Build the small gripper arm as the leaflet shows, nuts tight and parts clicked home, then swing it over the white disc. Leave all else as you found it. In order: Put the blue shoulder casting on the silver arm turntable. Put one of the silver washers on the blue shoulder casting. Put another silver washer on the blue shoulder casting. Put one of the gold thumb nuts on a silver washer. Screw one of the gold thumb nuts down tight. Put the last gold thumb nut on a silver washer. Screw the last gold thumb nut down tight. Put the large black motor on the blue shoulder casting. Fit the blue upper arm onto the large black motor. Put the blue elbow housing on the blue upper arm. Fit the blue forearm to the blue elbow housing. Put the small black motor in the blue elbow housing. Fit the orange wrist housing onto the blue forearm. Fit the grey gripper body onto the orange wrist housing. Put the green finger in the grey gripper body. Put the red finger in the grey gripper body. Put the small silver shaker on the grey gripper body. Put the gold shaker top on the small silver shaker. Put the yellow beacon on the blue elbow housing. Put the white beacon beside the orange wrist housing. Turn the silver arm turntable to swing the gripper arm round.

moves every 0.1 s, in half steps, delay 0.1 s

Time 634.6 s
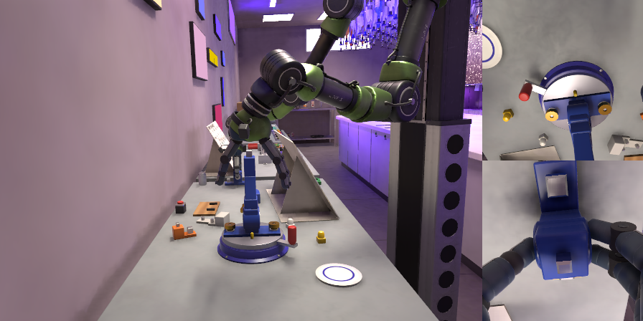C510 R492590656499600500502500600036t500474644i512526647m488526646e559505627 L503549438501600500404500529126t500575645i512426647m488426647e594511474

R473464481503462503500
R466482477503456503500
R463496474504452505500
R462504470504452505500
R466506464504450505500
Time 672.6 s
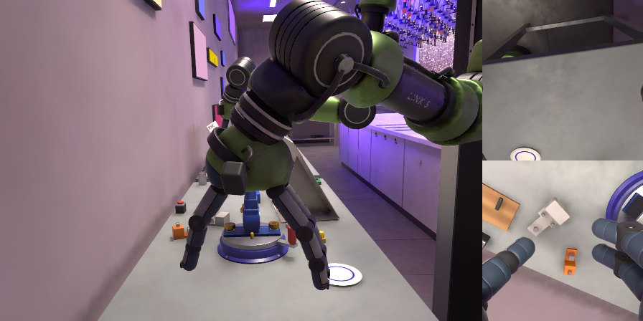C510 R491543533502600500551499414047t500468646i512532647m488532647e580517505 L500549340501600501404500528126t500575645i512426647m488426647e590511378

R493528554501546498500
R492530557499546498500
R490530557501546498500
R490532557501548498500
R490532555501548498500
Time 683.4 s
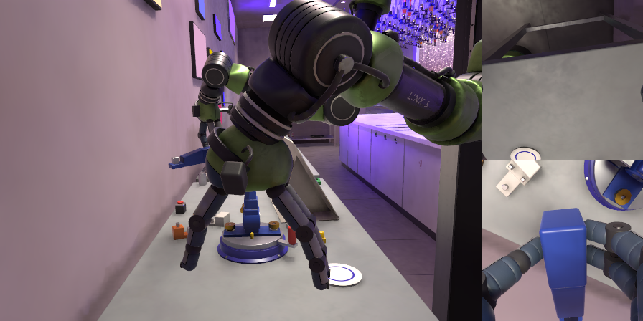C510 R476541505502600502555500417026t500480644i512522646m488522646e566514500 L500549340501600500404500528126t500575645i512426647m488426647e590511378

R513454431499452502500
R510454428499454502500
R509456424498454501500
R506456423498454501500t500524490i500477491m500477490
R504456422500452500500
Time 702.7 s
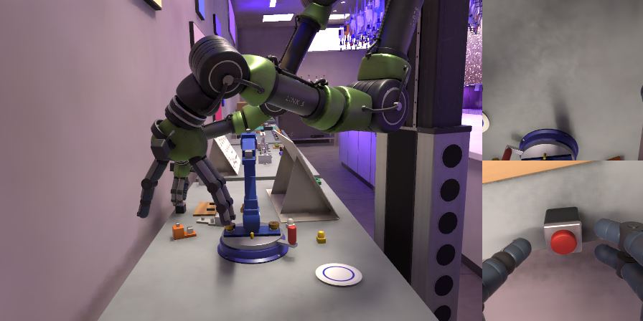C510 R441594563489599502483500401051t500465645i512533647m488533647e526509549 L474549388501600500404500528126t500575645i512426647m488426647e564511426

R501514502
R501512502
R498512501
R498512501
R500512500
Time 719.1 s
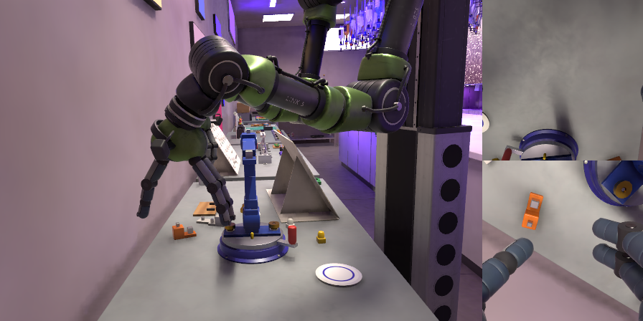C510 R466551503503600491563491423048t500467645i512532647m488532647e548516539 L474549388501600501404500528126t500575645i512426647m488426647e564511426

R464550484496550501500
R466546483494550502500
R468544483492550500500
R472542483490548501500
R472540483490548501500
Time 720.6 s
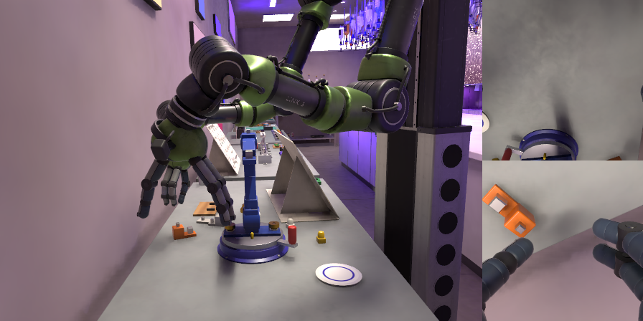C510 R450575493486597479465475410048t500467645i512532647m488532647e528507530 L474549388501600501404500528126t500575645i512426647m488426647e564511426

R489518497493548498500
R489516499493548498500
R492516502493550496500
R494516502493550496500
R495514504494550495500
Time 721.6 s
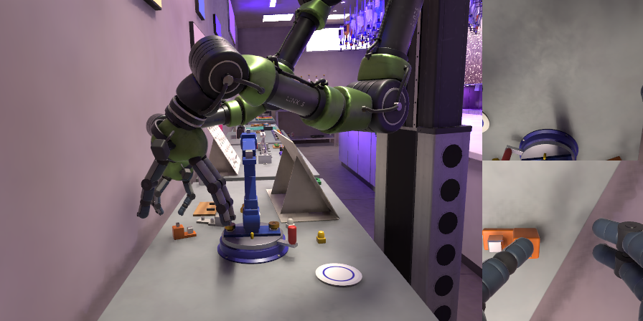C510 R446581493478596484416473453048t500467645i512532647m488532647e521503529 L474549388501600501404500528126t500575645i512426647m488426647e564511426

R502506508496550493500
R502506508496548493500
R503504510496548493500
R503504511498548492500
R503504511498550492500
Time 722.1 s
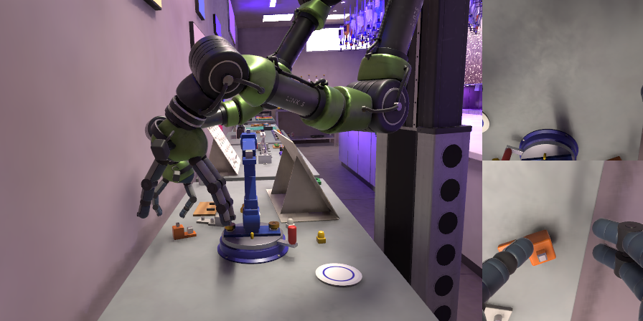C510 R446583495478597490403477490048t500467645i512532647m488532647e519502530 L474549388501600501404500528126t500575645i512426647m488426647e564511426

R505504511498550492500
R505502511497550490500
R505502511497548490500
R503500511497548490500
R505498511497548490500
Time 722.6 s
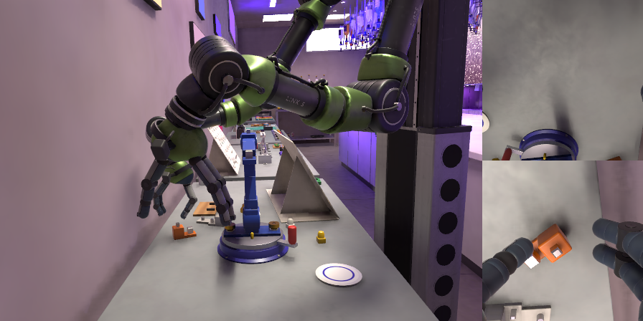C510 R447584496482598495404483521048t500467645i512532647m488532647e518502532 L474549388501600501404500528126t500575645i512426647m488426647e564511426

R505498511497548490500
R505498509497546490500
R504498505498534494500
hold
hold
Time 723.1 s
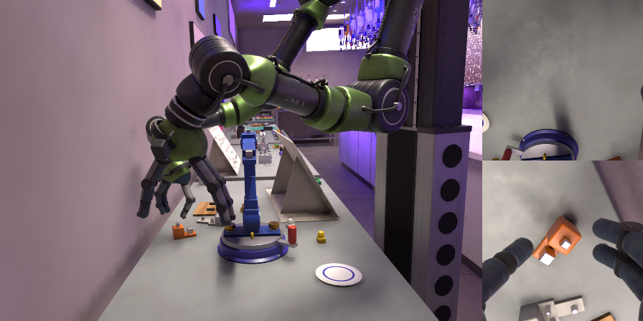C510 R447584498487599499414489549048t500467645i512532647m488532647e518503534 L474549388501600501404500528126t500575645i512426647m488426647e564511426

hold
hold
R503498503499508498500
R504496505499516496500
R505494509500528494500
R505494511500536494500
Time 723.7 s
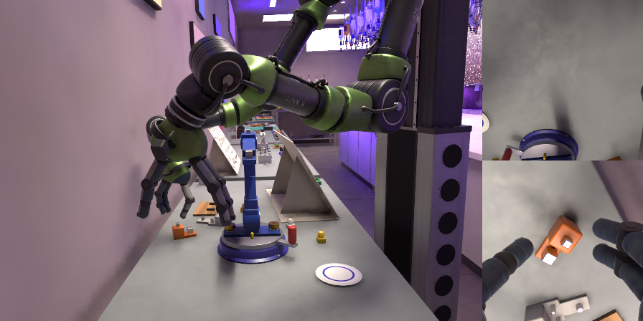C510 R447584498488599499417490555048t500467645i512532647m488532647e518503534 L474549388501600501404500528126t500575645i512426647m488426647e564511426

R505494511498540492500
R503494511498542492500
R503492511498542492500
R503492511498544492500
R504492513496544493500
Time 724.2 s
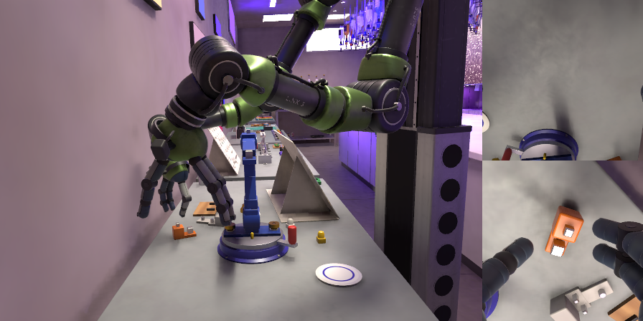C510 R448583500494600501436495576048t500467645i512532647m488532647e521505537 L474549388501600501404500528126t500575645i512426647m488426647e564511426

R503494511496544495500
R502496512496540495500
R501500510496538495500
R503514510497530497500
R502526508499522498500
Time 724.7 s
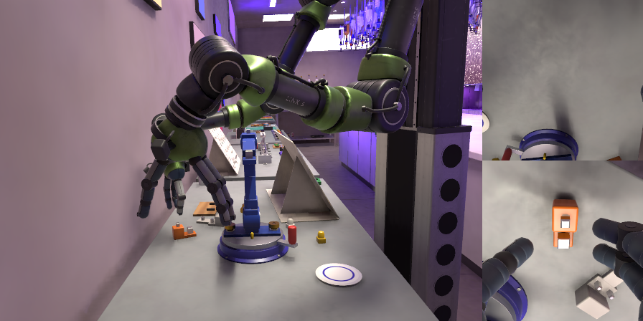C510 R448582503498600500461499592048t500467645i512532647m488532647e524507540 L474549388501600501404500528126t500575645i512426647m488426647e564511426

R502524506499514498500
hold
hold
hold
hold
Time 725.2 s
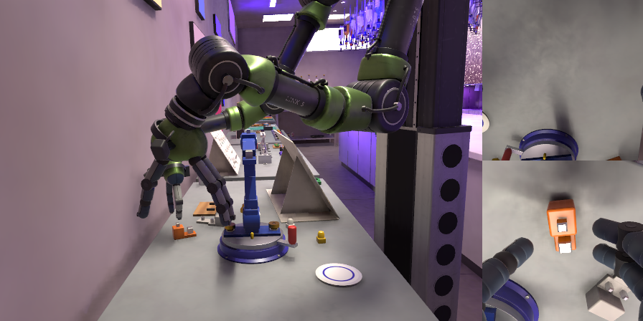C510 R448586503500600500468500595048t500467645i512532647m488532647e523507540 L474549388501600501404500528126t500575645i512426647m488426647e564511426

hold
hold
R502498499
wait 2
R502500501
R501506502
R501512502
R498514501
R501516502499498502500
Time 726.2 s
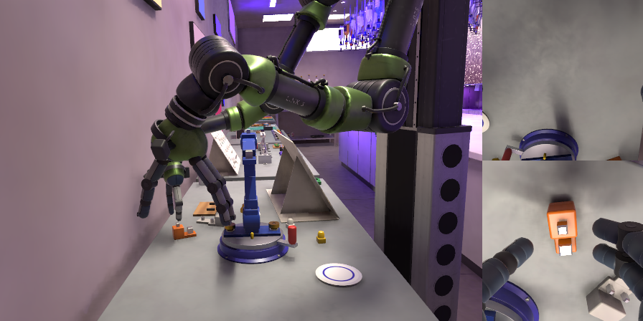C510 R448587503499600500468500595048t500467645i512532647m488532647e522506540 L474549388501600501404500528126t500575645i512426647m488426647e564511426

R500516500
R501516502
R501514502
R501512502
R501512502
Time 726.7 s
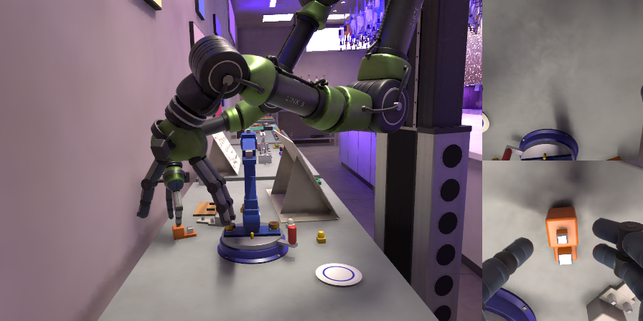C510 R447591503499600499467500595048t500467645i512532647m488532647e521506539 L474549388501600501404500528126t500575645i512426647m488426647e564511426

R501512502
R502512501
R502512501
R504514501
R502514501
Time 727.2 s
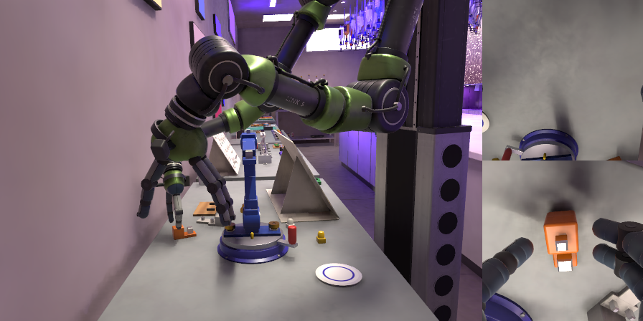C510 R447594503498600499468500595048t500467645i512532647m488532647e520505539 L474549388501600501404500528126t500575645i512426647m488426647e564511426

R503512503
R503512503
R502512501
R501512502
R500512500
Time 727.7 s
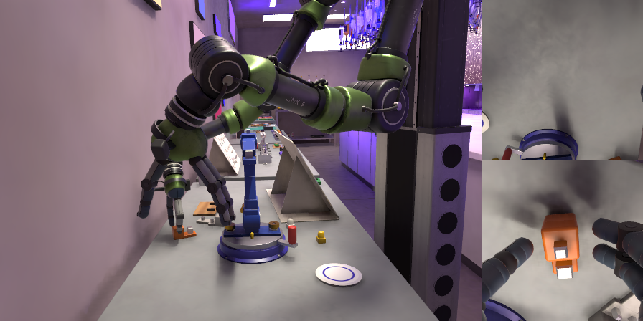C510 R447597503498600499468500595048t500467645i512532647m488532647e518504539 L474549388501600501404500528126t500575645i512426647m488426647e564511426

R501514502
R502514501
R502512501
R504508501
hold
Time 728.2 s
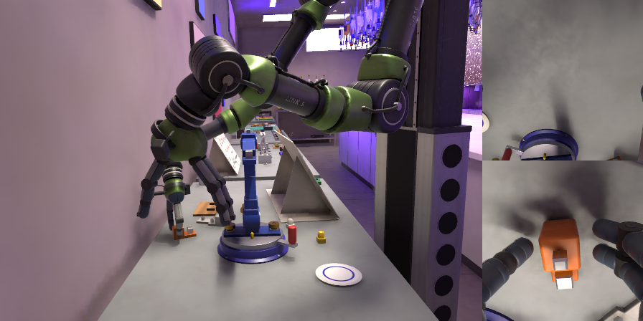C510 R447600504498600499468500595048t500467645i512532647m488532647e515502538 L474549388501600501404500528126t500575645i512426647m488426647e564511426

hold
hold
R502496501t500504501i500495500m500494500
R504494501
Rt500505500i500495500
Rt500506500i500495500m500494500
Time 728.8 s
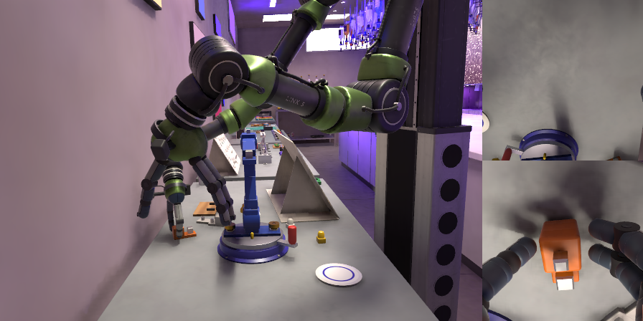C510 R447600503498600499468500595041t500470646i512528647m488528647e516502538 L474549388501600501404500528126t500575645i512426647m488426647e564511426

Rt500506500i500495500m500494500
Rt500505500i500495500m500494500
Rt500506500i500495500m500494500
Rt500506500i500495500m500494500
Rt500501500i500495500m500499500
Rt500511496i500492498m500491497
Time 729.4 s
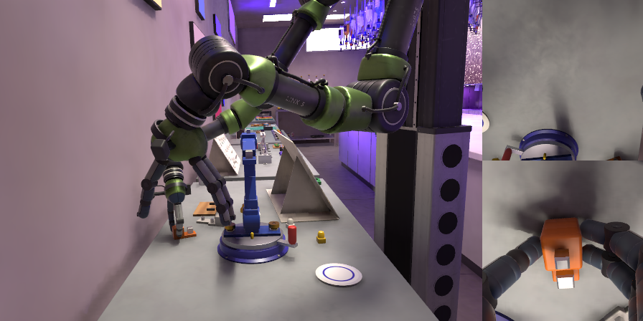C510 R448599503498600499468500595027t500478646i512522647m488521648e516502538 L474549388501600501404500528126t500575645i512426647m488426647e564511426

Rt500521490i500485494m500483493
Rt500530485i500478491m500476490
Rt500528486i500478491
Ri500477491m500475490
R502492501t500526488
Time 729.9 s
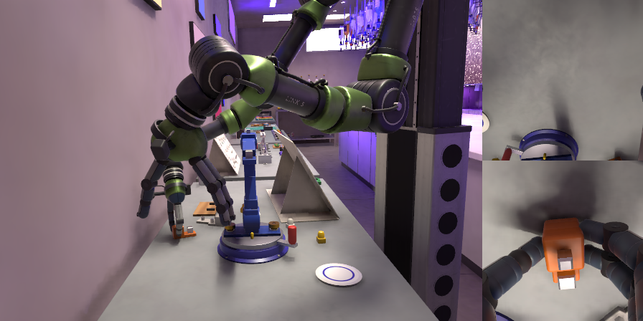C510 R448600503498600499468500595024t500480644i512521647m488521647e516502538 L474549388501600501404500528126t500575645i512426647m488426647e564511426

R502482501
R502468501
R502452501
R504452501
R502464501
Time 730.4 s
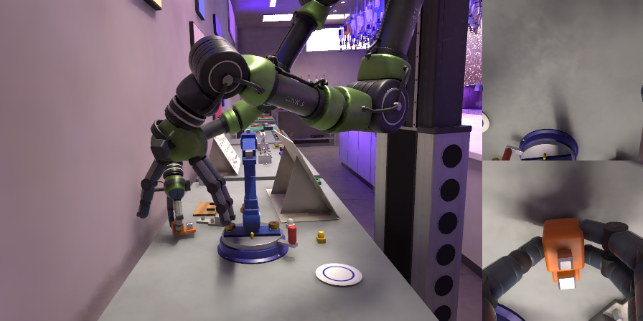C510 R448595503498600499467500595024t500480644i512521647m488521647e519504539 L474549388501600501404500528126t500575645i512426647m488426647e564511426

hold
hold
R502498501
hold
R504498501500498500500
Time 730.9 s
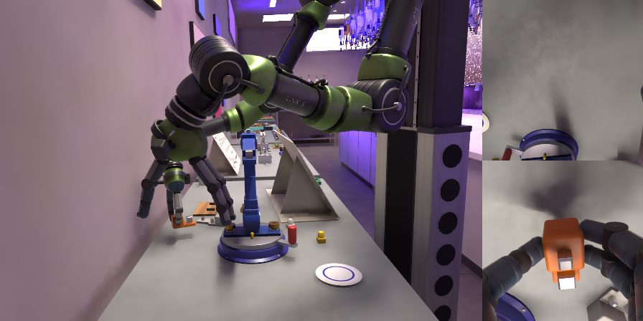C510 R448591503498600499468500595024t500480644i512521647m488521647e521506539 L474549388501600501404500528126t500575645i512426647m488426647e564511426

R507496496500490500500
R509494489502480499500
R510496478502468501500
R512498471504458501500
R513498467504452501500
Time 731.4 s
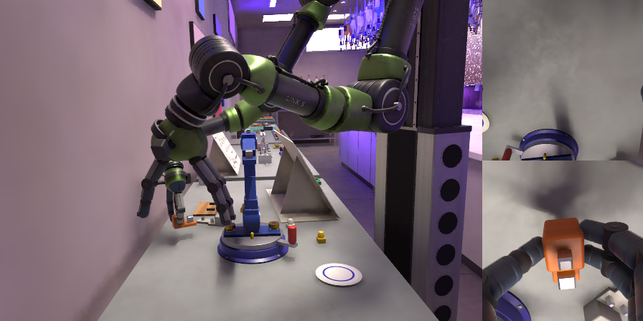C510 R449591501498600500456499590024t500480644i512521647m488521647e519504537 L474549388501600500404500528126t500575645i512426647m488426647e564511426

R513496467504450501500
R512494469502448501500
R512494469502448501500
R512494471501448502500
R512490471501450502500
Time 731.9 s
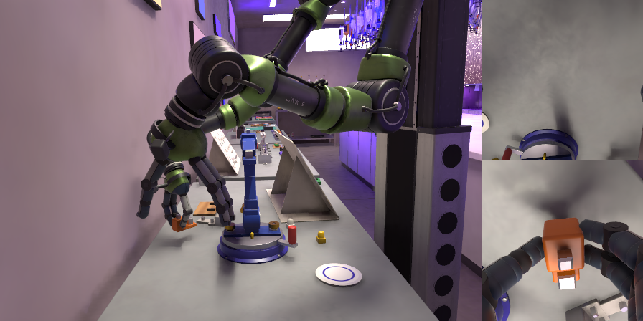C510 R451591494497600502427496569024t500480644i512521647m488521647e514499531 L474549388501600501404500528126t500575645i512426647m488426647e564511426

R513490473501450502500
R511490474501450504500
R510490472501448504500
R508490472499448504500t500525489i500476490m500475489
R508488472499448502500
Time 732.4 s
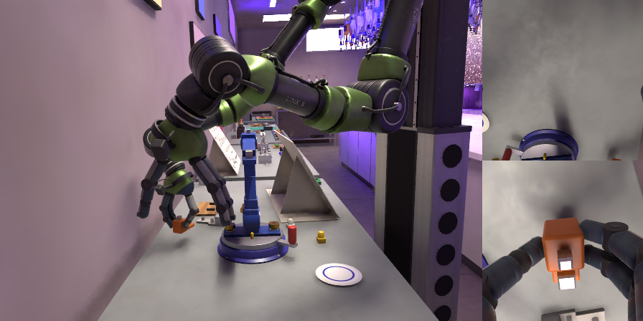C510 R452590489494600501409494542024t500480644i512521647m488521647e512496526 L474549388501600501404500528126t500575645i512426647m488426647e564512426

R508486472499450504500
R508484470499450504500
R506484471499450504500
R506482471499448504500
R506480473499448504500
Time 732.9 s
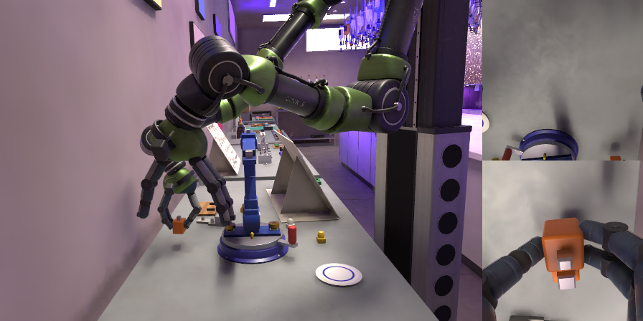C510 R453587482491600497400491503024t500480645i512521647m488520647e509492519 L474549388501600501404500528126t500575645i512426647m488426647e564511426

R506482473499448504500
R505482474499450504500
R505480474499450502500
R506480473499450502500
R506478471499450502500
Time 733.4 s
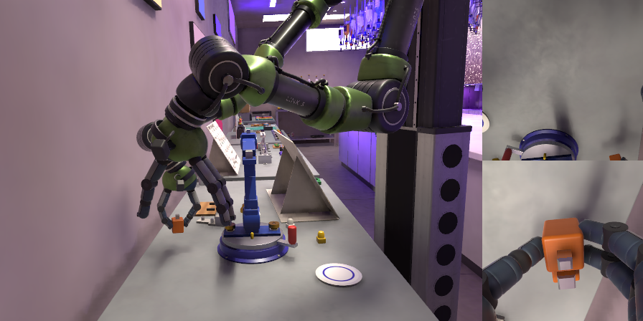C510 R454584476490599493405489470024t500480645i512521647m488520647e510490515 L474549388501600501404500528126t500575645i512426647m488426647e564511426

R507478469499448504500
R507476469499448504500
R507476469499448504500
R506474471501450504500
R504474472501450502500
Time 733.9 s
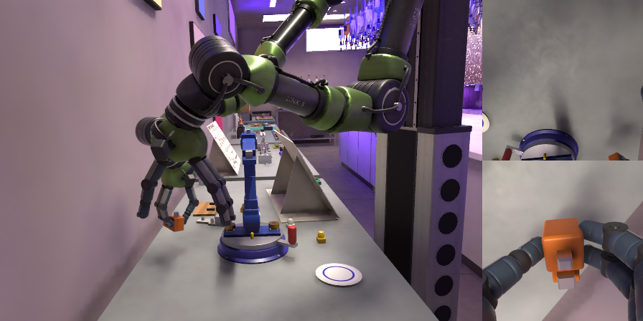C510 R454580469491599489425486436024t500480645i512521647m488520647e512489510 L474549388501600501404500528126t500575645i512426647m488426647e564512426

R506472473501450502500
R506472473501448502500
R508472472501448504500
R509472474503448503500
R511470474503450503500
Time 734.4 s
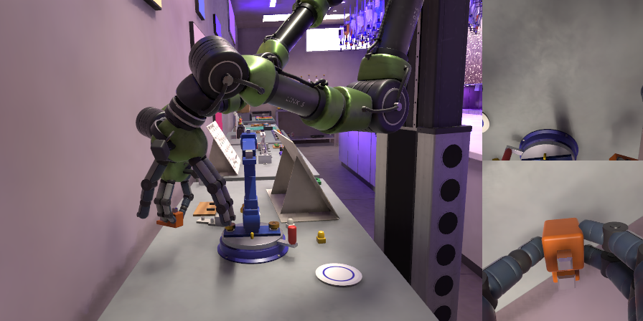C510 R455574462494599487453486413024t500480645i512521647m488520647e514489506 L474549388501600501404500528126t500575645i512426647m488426647e564511426

R511466474503450503500
R510462472502450501500
R510460472504448501500
R512458471504448501500
R515458473505448503500
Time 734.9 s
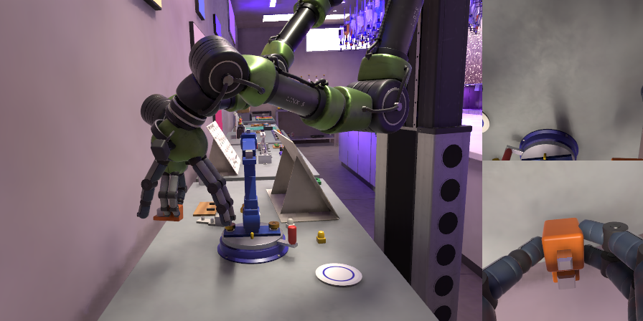C510 R457568456498599488488488402024t500480645i512521647m488520647e518490503 L474549388501600501404500528126t500575645i512426647m488426647e564511426

R517458474505450503500
R519458473505450503500
R520456477507450502500
R523452479507450502500
R525448478507450502500
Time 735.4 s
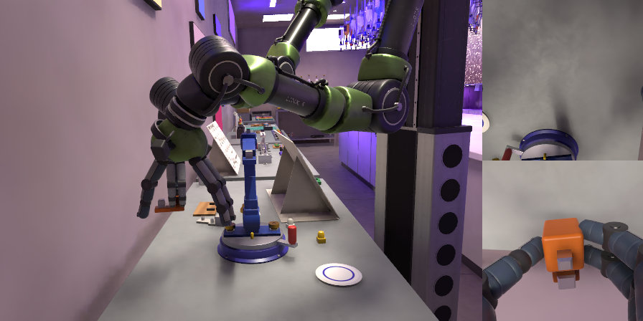C510 R460559450501600492524492403024t500480645i512521647m488520647e523492502 L474549388501600501404500528126t500575645i512426647m488426647e564511426

R529446479507450502500
R531442478507448502500
R533440479507448502500
R538440482506448500500
R540444486506452500500
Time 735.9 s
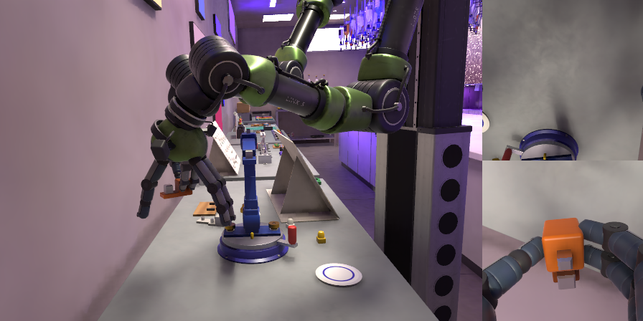C510 R466548445502600497557497418024t500480645i512521647m488520647e530496502 L474549388501600501404500528126t500575645i512426647m488426647e564511426

R531458491504466501500
hold
hold
hold
hold
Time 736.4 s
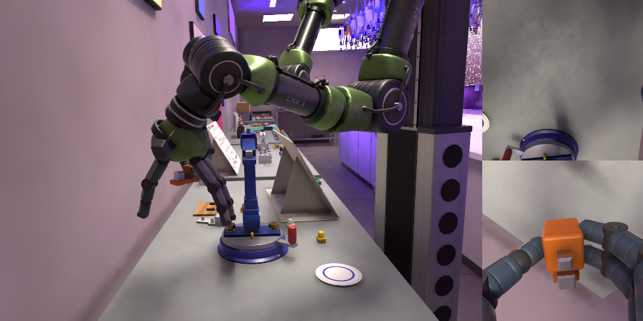C510 R471542443502600500571499430024t500480645i512521647m488520647e533497502 L474549388501600501404500528126t500575645i512426647m488426647e564511426

hold
Rt500524490i500476489m500475489
hold
hold
R501498504
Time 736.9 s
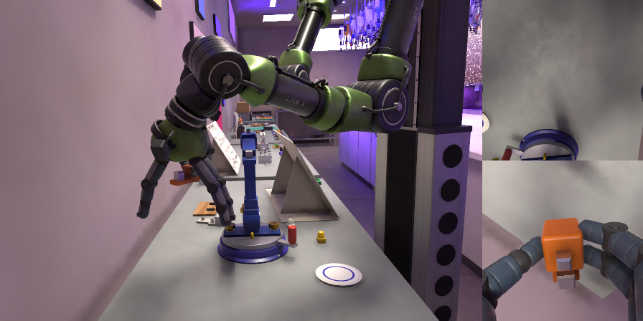C510 R470542443502600500571499430024t500479645i512520646m488520647e533497502 L474549388501600501404500528126t500575645i512426647m488426647e564511426

hold
hold
R509490503500490500500
R519482501502482499500
R534468500502470499500
R544460499504462499500
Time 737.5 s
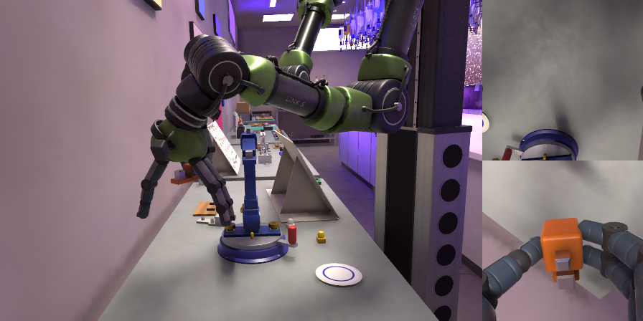C510 R472540443502600500575499434024t500479645i512520646m488520646e534498503 L474549388501600501404500528126t500575645i512426647m488426647e564511426

R552452501502456499500
R557448502502454499500
R561446502502454499500
R564444504502454499500
R566444505499454498500
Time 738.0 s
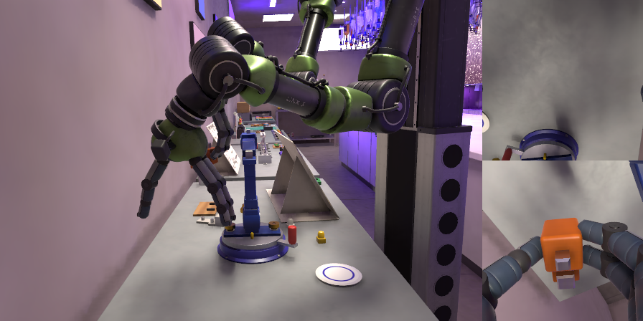C510 R482530443502600503592499460024t500479645i512520646m488520646e541503506 L474549388501600501404500528126t500575645i512426647m488426647e564511426

R569444506498456499500
R567450509498458499500
R566458509498460499500
R559470509498468499500
R554480505498476499500
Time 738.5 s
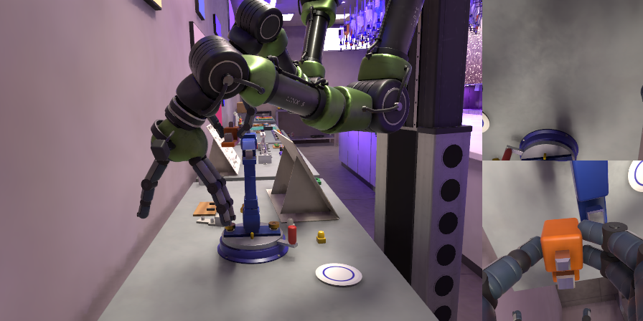C510 R496520444502600502599499490024t500479645i512520646m488520646e547507510 L474549388501600501404500528126t500575645i512426647m488426647e564511426

R537490504499486498500
R521494502
hold
hold
hold
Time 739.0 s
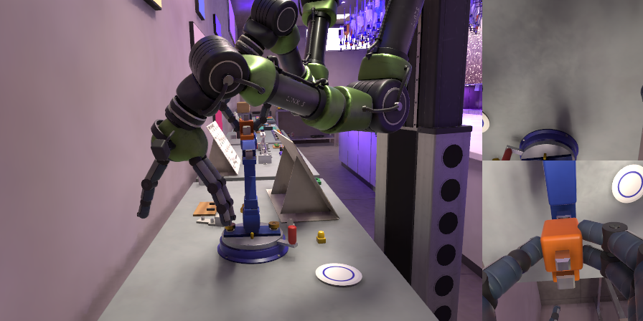C510 R502519444502600502600498498024t500479645i512520646m488520646e549508511 L474549388501600501404500528126t500575645i512426647m488426647e564511426

hold
R503502503
R505508503
R505512503499500502500
R505512503
R505512503
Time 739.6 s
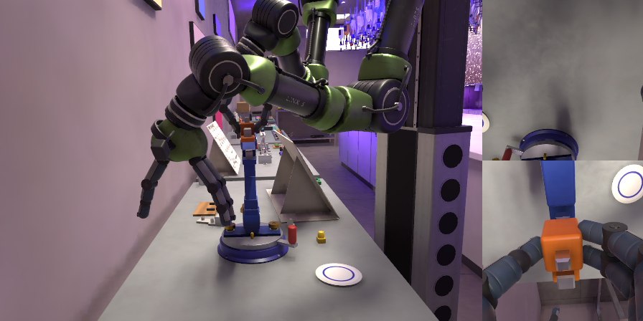C510 R502520444502600501600498498024t500479645i512520646m488520646e550508512 L474549388501600501404500528126t500575645i512426647m488426647e564511426

R504512501498500501500
R502512501
R503514503
R503514503
R503512503
